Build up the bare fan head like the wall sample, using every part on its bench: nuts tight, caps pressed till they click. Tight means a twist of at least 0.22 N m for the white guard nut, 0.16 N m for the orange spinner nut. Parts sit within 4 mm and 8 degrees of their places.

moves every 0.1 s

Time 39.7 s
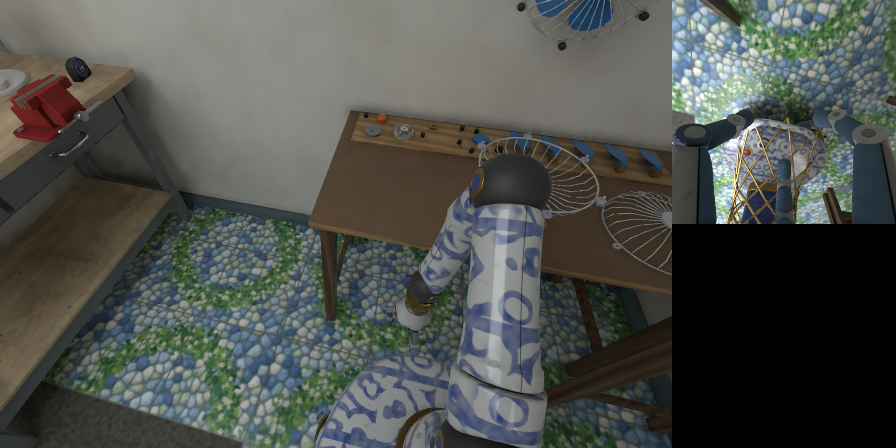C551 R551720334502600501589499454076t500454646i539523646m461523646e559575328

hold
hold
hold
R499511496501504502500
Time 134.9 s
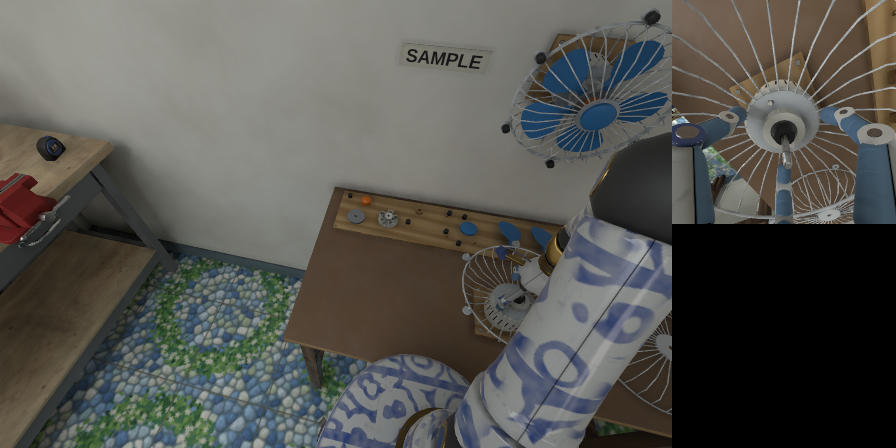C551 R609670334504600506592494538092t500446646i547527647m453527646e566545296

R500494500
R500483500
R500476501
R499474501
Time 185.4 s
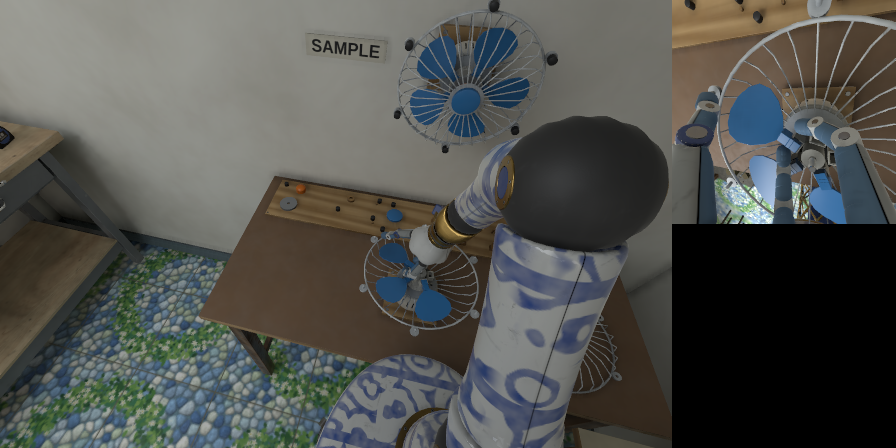C551 R546664355480596521565529430072t500414646i520511647m480511647e543540294

hold
R500500500i499500499m502502499
Ri499501499m501500499
Ri498501499m500499498
R501496500t500501500m499498498
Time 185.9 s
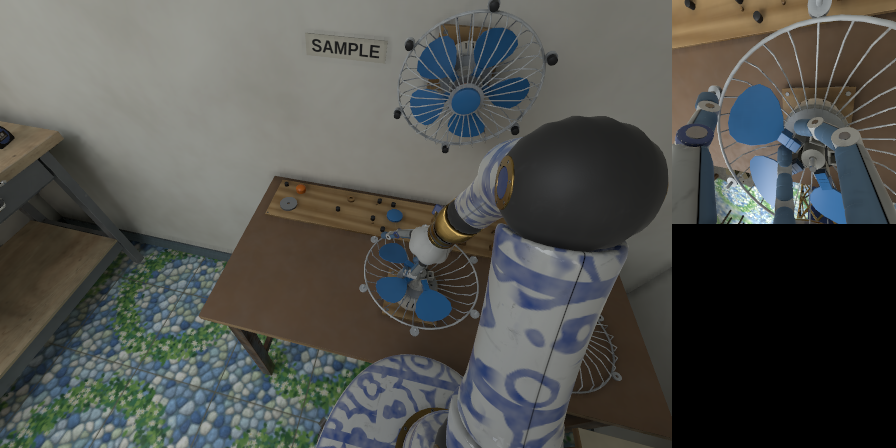C551 R546664355480596521565529430071t500414646i520511646m481512647e543540294

R501486499i500501500m498497498
R503478500500501500500i501501501m498498500
R506477504499502501500i501500501m499501501
R517482510498506502500
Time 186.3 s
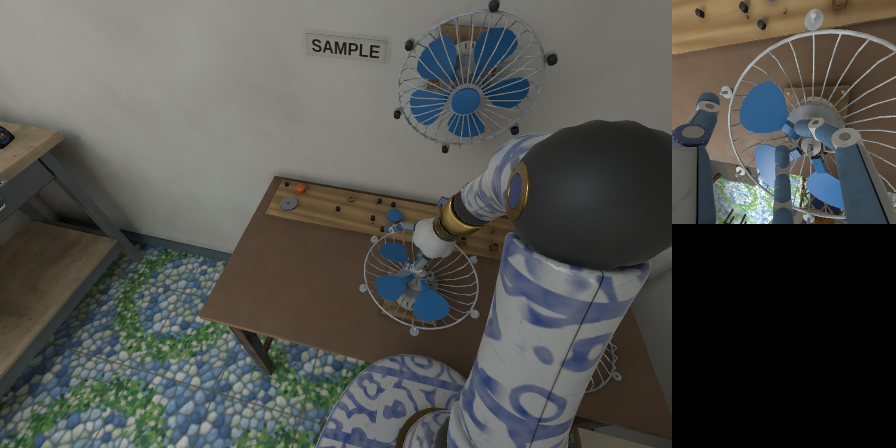C551 R547657356479596521564529429071t500415646i520512647m479509645e543538289

R532490517497512503500m501502501
R545497522496516503500
R550500526496518503500e508516531
R552501527496518503500
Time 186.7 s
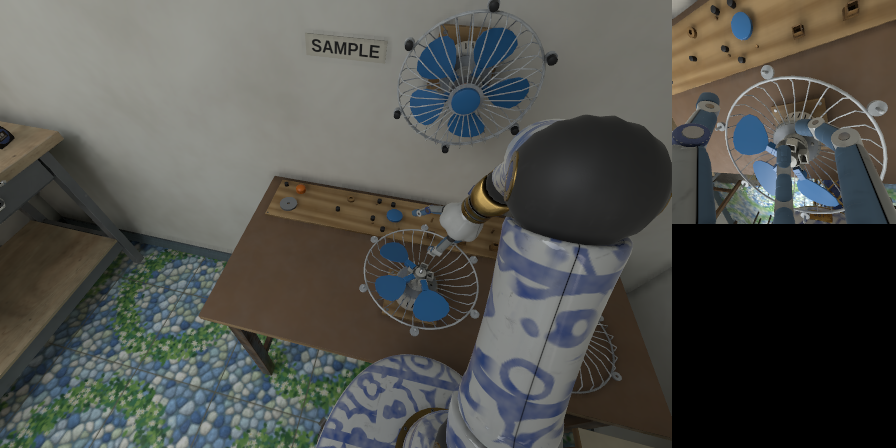C551 R562654363479596520549528418071t500415646i520512647m480511646e546542297

R552502526496518503500
R553505524497518503500
R552510522497518503500
R551515519497518502500
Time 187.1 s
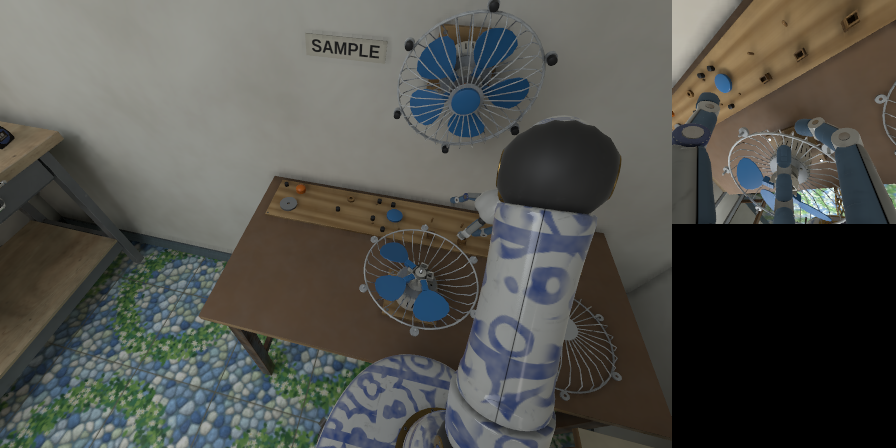C551 R587657374480596519521523405071t500415646i520512647m480511646e554553311

R551520515498517501500
R550523512498516500500
R551525510499515499500
R551524509500514497500
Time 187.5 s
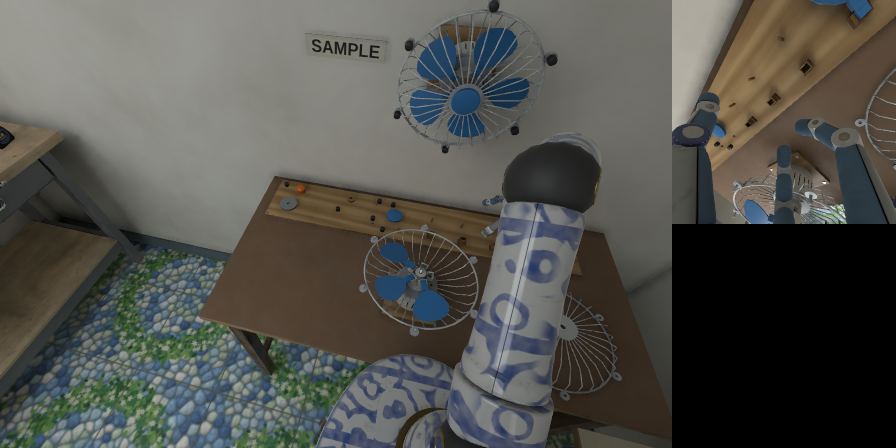C551 R609666380483597519498519402071t500415646i520512647m480511646e565567321

R551521508500513495500
R551519507501512493500
R551519507502510491500
R548519506503508490500
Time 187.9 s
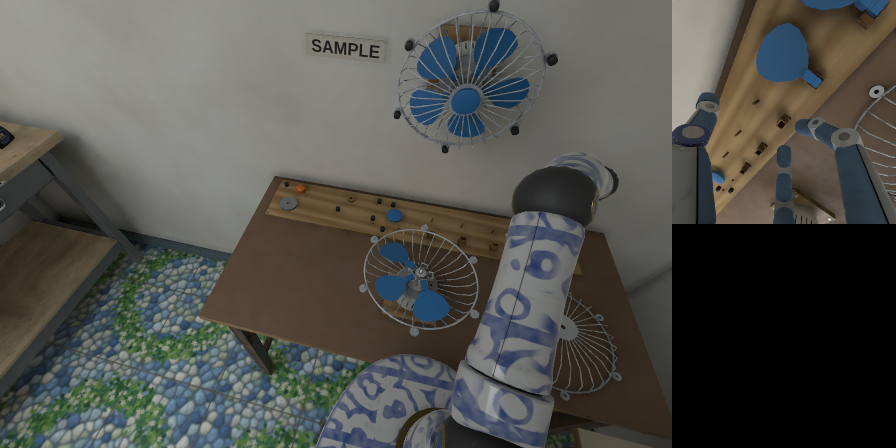C551 R629674382493598521484519403071t500415646i520512647m480511646e575580325

R543519505503507489500
R533518504503505491500
R518517503502502494500
R506513502
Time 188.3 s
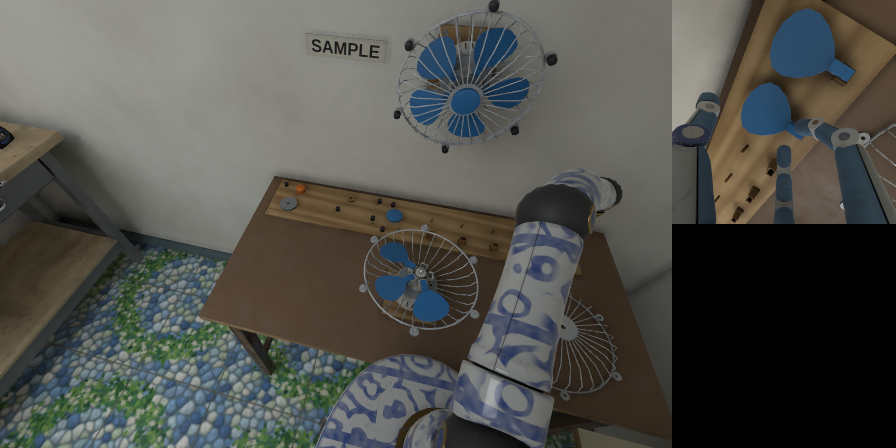C551 R646683384507597524478525406071t500415646i520512647m480511646e580588326

hold
hold
hold
hold
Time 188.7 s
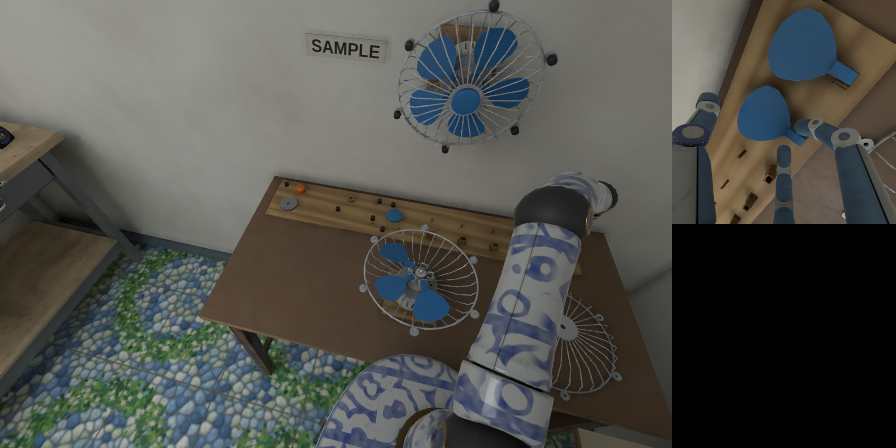C551 R646684385508597524479525406071t500415646i520512647m480511646e581589327

R498503499t500499500
R497506498500501500500
R497508499
R499509500
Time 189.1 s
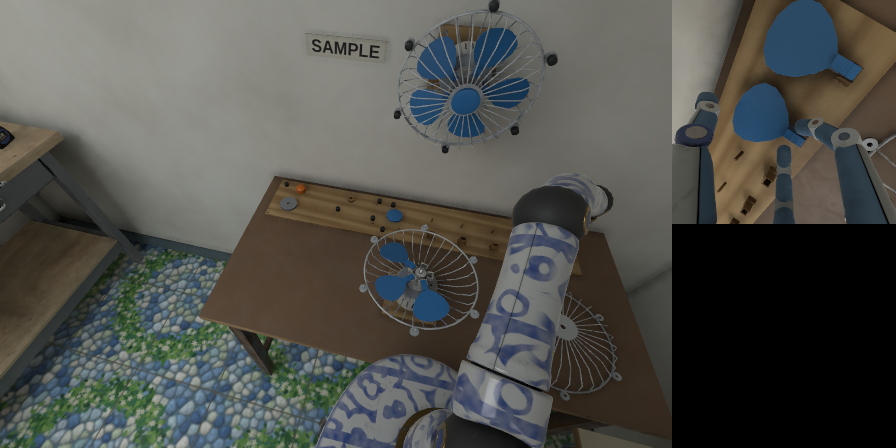C551 R645687384508597524478525406072t500414646i520512647m480511646e580589327

R499509500
R499507500
hold
hold
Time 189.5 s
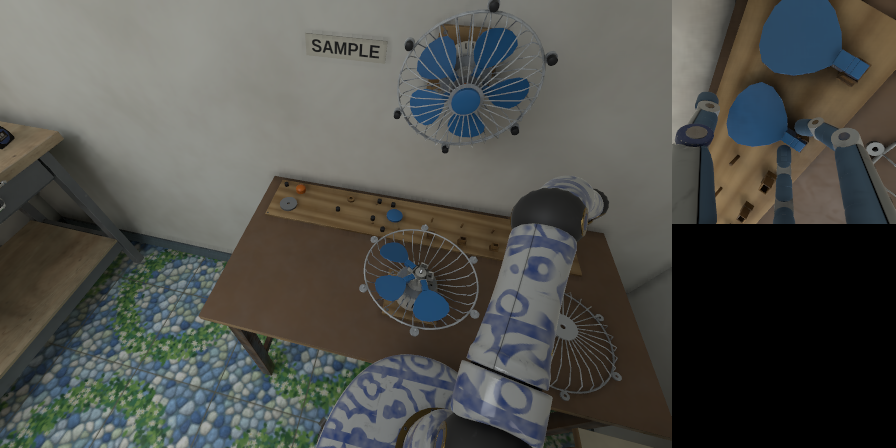C551 R645690384508597524478525406072t500414646i520512647m480511646e580591327

hold
Ri492495499m508495499
Ri491495498
Ri491495498m508495499
Ri490494497m509495498
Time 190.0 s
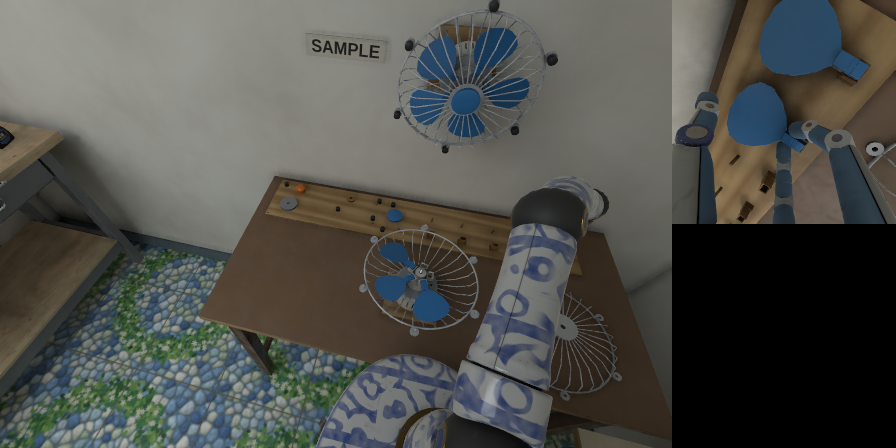C551 R645690384508597524478525406062t500414646i513507646m487507646e580591327

Ri490495497m510495497
Ri489495496m511495496
R500500501
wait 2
R500490501501499500500
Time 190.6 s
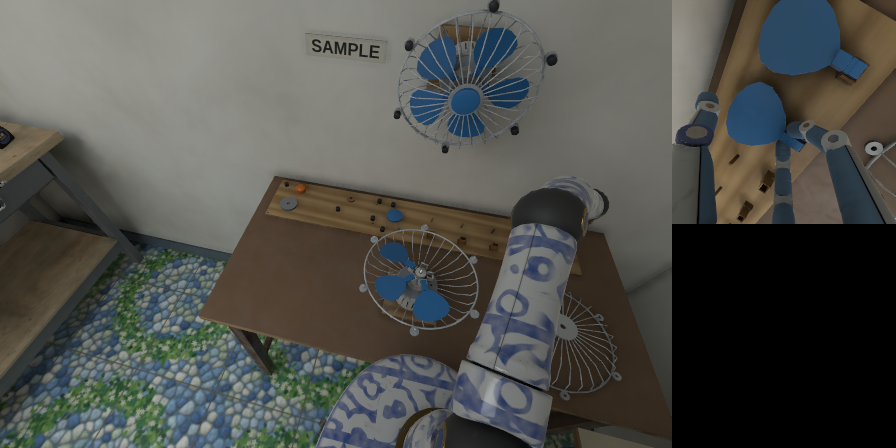C551 R645689384508597524478525406060t500414646i512506647m488506647e580591328

R498481499500496499500
R489484496499481494500
R480494493497464490500
R475500491496453488500
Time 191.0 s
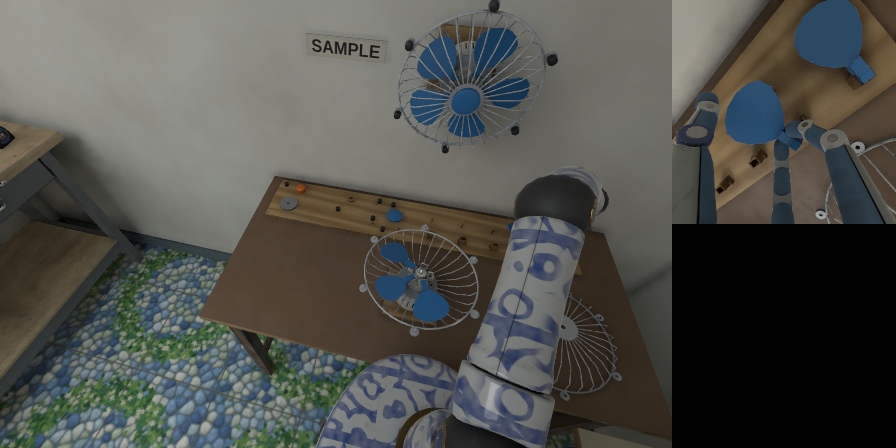C551 R640684383509596525507524403059t500414646i512504647m488504647e577583326

R474503490496450487500e491479493
R474503490496449487500
R474502490496449487500
R473499490495448486500
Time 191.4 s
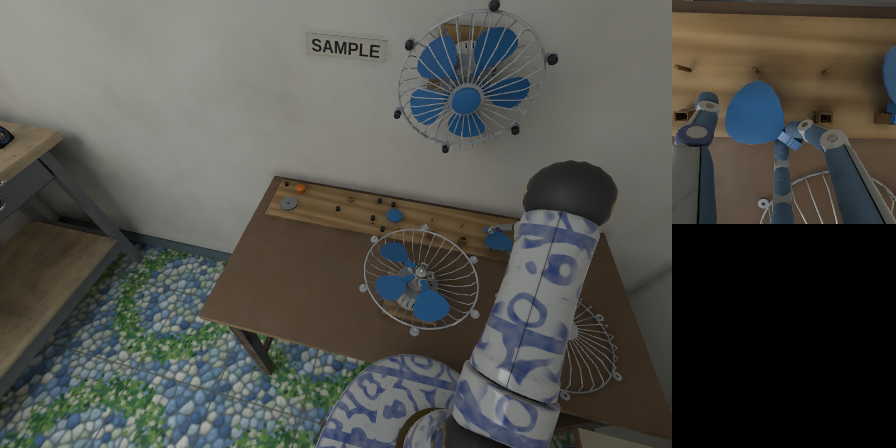C551 R629685379509596526575511435059t500414646i512504646m488504647e575573322

R472497490495448486500
R472495490495449487500
R475493490495449487500
R477489491495449487500
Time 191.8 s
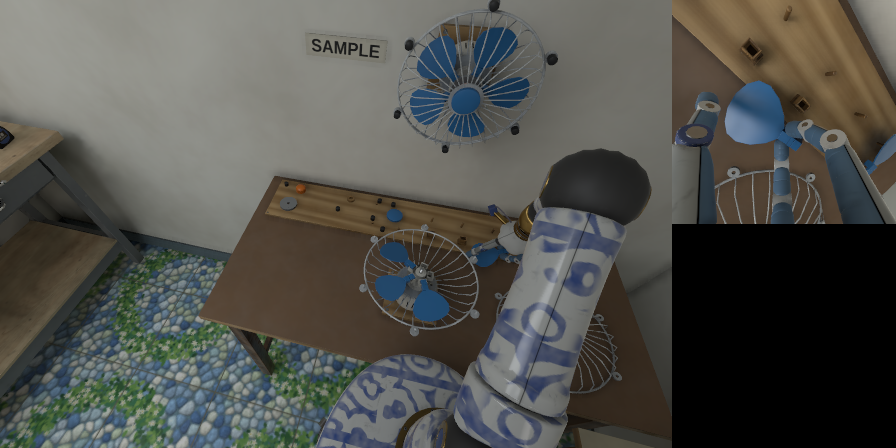C551 R616683374509596527598487515059t500414646i512504646m488504647e573564316

R478485491494449487500
R481480492494449487500
R483476493494449487500
R485475494494449487500
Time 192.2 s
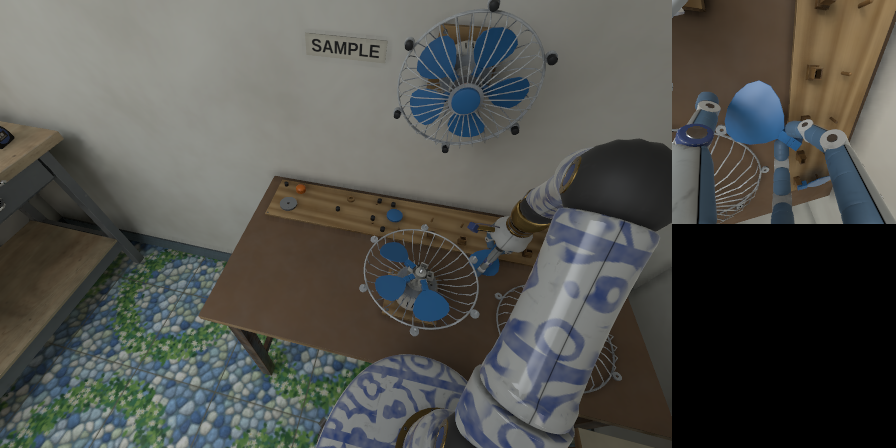C551 R607674371509596526556474579059t500414646i512504646m488504647e571555308

R486475494494449488500
R486476493494449488500
R486476493494449487500
R485476493493449487500
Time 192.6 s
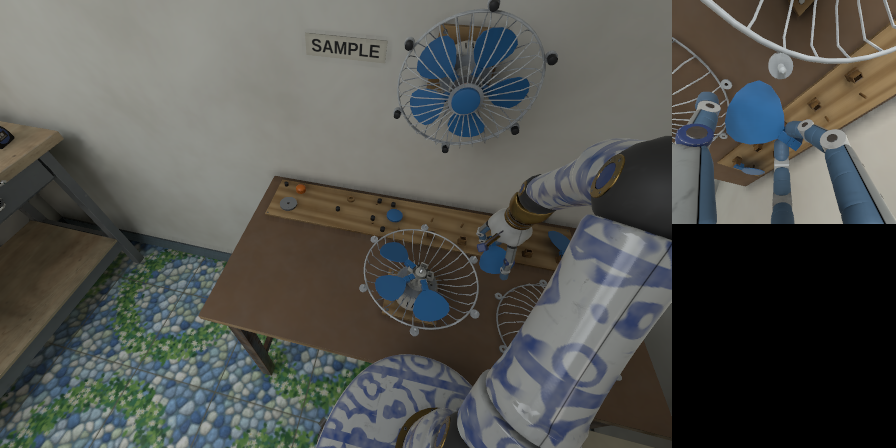C551 R601664367509597524480478596059t500414646i512504646m488503647e570548299

R484476494493449488500
R484478495494449488500
R482480495494449487500
R478482495494449487500
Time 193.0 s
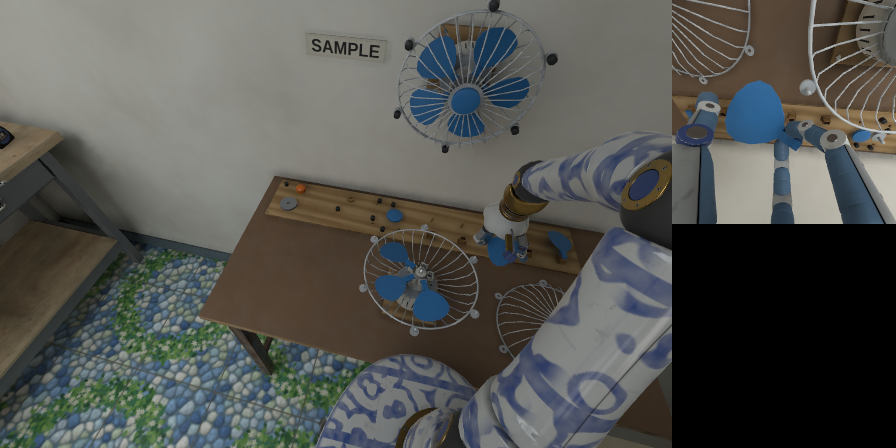C551 R593654365511597522417496555059t500414646i512504646m488503647e568543291

R473484494493449488500
R469488493493449488500
R465492492493449488500
R460497491493449488500
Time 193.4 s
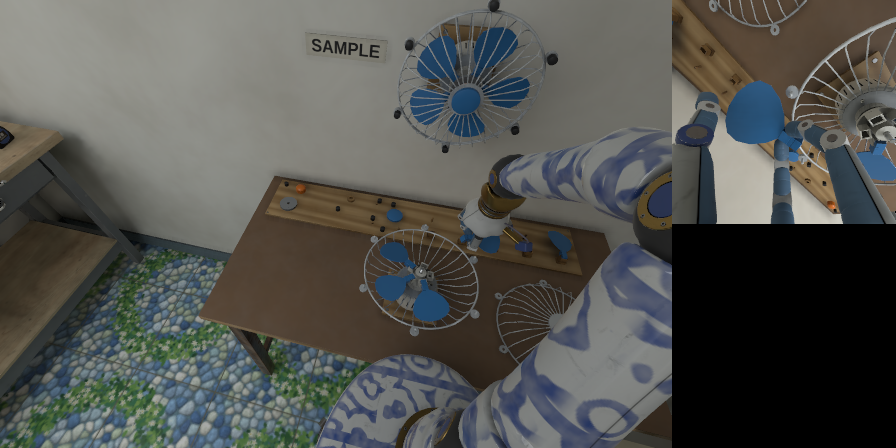C551 R580650361512597521403516482059t500414646i512504646m488503647e564539284

R457500490494450488500
R455503491494450489500
R457506491494453489500
R465511493495462491500
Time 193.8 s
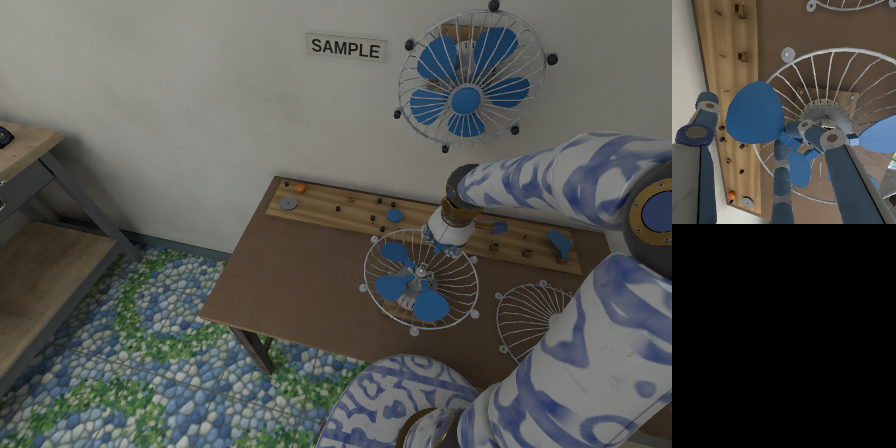C551 R562652358514597522443526422059t500414646i512504646m488503647e559537282

R474514495497475495500
R486516498498487498500
R495517499
R499511500
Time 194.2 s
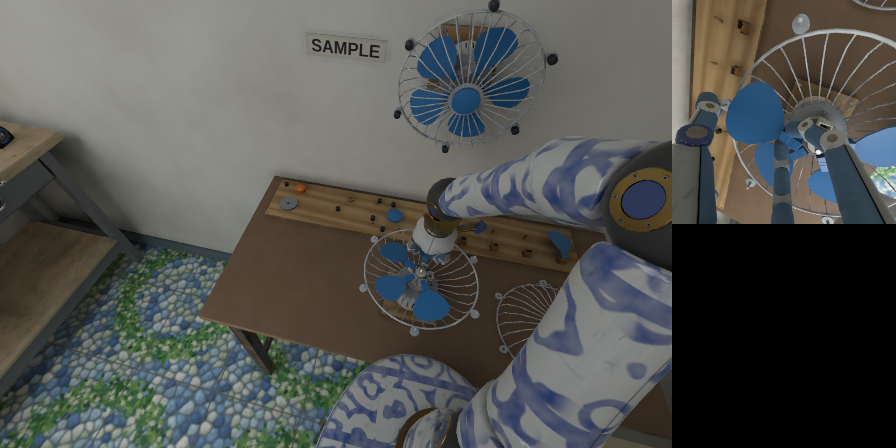C551 R557658357514597522458525413059t500414646i512504646m488503647e559539286

hold
hold
hold
R502501496502504501500
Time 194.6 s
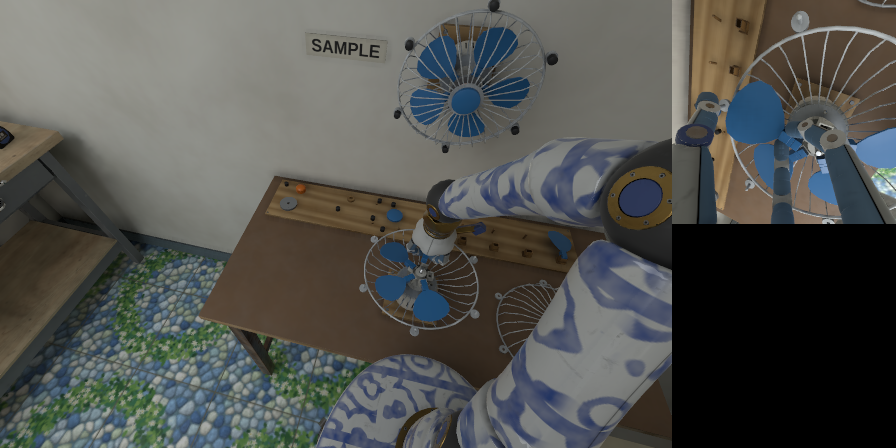C551 R557659357513597522457526413059t500414646i512504646m488503647e560539287

R503502493504507501500
R502502494503505501500
R501502498501502500500
R501504499
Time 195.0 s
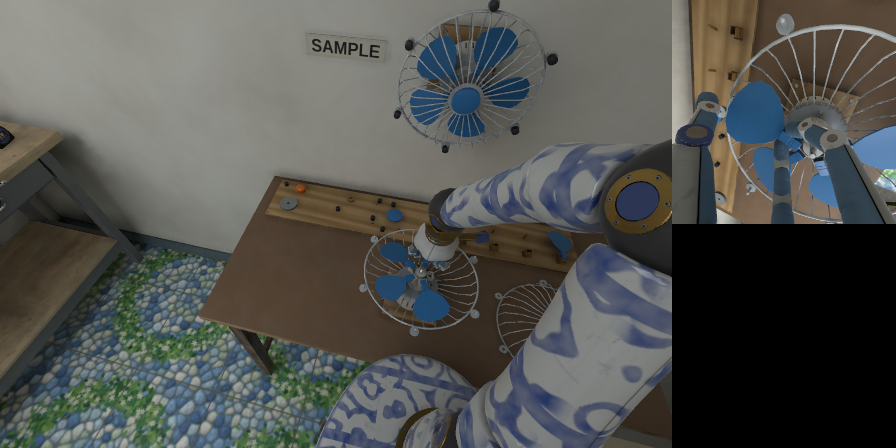C551 R558660355514596524452528417059t500414646i512504646m488503647e558538286

R500505499
hold
R500501500
hold
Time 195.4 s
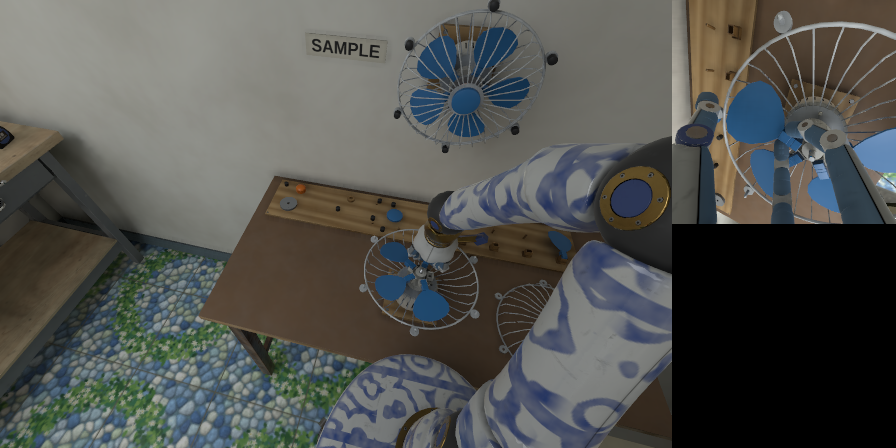C551 R558661355514596524452528417059t500414646i512504646m488503647e558538287

hold
R500497500501500500500
R499494499502500499500
hold
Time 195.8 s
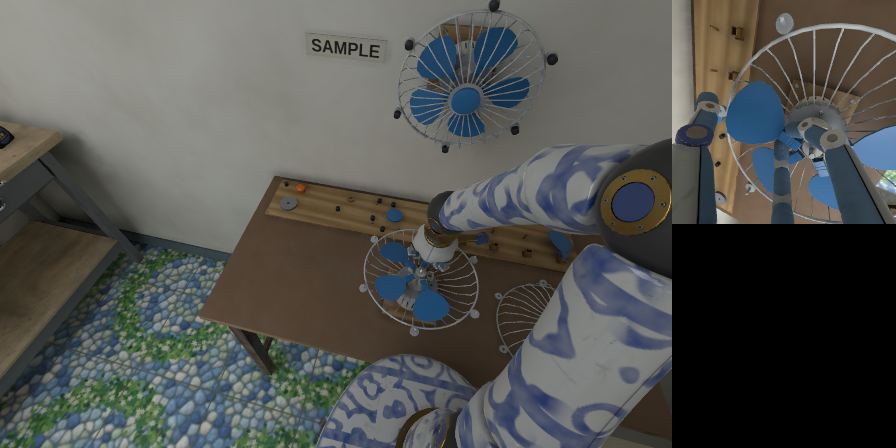C551 R557660355515595526452530418059t500414646i512504646m488503647e557538285

hold
R500503500
R500505500
R500504500
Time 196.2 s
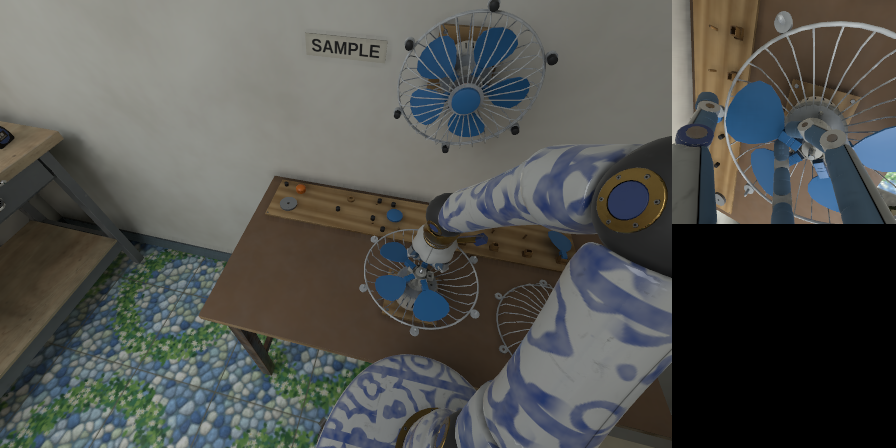C551 R557661355515595526452530418059t500414646i512504646m488503647e557538286

hold
hold
hold
R500498500501500499500
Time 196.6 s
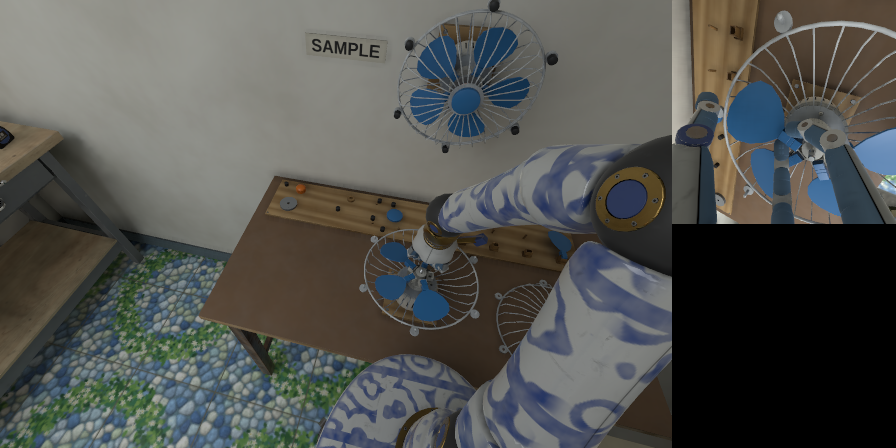C551 R557661355515595526452530418058t500414646i512504646m488503646e557538286

R500495499502500499500
hold
hold
R500503501
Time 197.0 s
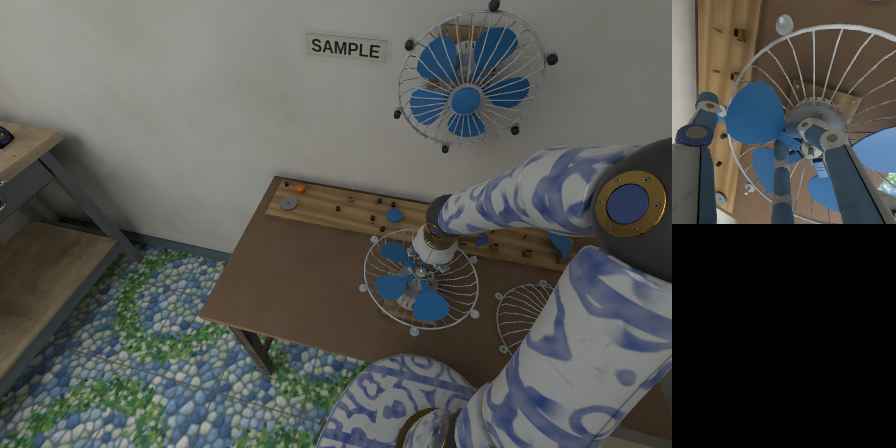C551 R557660354516595528452532418058t500414646i512504646m488503646e556537285

R500505500
hold
R500501500
hold
